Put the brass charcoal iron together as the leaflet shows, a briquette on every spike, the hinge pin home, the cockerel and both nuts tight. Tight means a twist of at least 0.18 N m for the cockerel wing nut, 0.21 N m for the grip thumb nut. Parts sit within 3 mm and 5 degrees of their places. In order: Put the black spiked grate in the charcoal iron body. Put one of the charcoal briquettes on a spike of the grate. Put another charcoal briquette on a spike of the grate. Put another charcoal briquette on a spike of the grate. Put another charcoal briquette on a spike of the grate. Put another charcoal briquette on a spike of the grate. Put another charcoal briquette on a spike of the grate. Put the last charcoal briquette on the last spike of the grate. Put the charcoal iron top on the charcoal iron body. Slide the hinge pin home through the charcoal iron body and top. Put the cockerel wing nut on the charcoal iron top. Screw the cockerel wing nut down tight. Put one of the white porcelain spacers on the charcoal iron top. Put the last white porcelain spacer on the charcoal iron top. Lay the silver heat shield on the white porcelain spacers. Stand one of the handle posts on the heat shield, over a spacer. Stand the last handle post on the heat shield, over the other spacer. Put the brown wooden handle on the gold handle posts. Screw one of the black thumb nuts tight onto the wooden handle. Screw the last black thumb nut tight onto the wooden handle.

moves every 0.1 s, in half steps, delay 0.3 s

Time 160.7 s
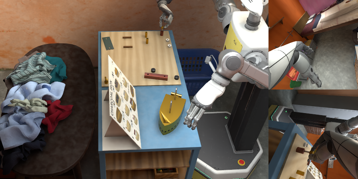C545 R559843738462551423588495454002t516537634i517563635m507547577r489544569e622770768 L566744458500600500572500570104t509510633i525388635m507387635r489387631e665734470

Rt501514495m500500497r500501497
Rt501514495m500500497r500501497
Rt501514495m500500497r500501497
Rt501513496m500500497r500501497
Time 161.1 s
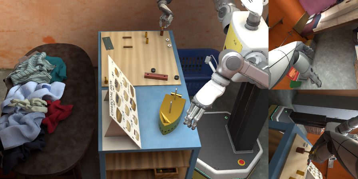C545 R559843738462551423588496454002t516537634i517563635m507547574r489544565e622770768 L566744458500600500572500570104t509510633i525388635m507387635r489387631e665734470

R502496498t501513496m500501497
R502492498t501513496r500501499
R500484500t501513496m500501498r500501499
R500474500t501513496
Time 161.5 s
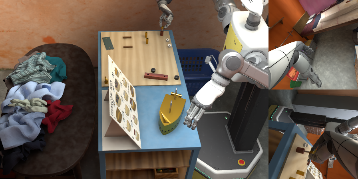C545 R559843738462551423588495454002t516537634i517563635m507547570r489545561e622770768 L566744458500600500572500570104t509510633i525388635m507387635r489387631e665734470

R502466498t501513496
R502458498t501513496
R502456500t501513496
R502460500t501513496
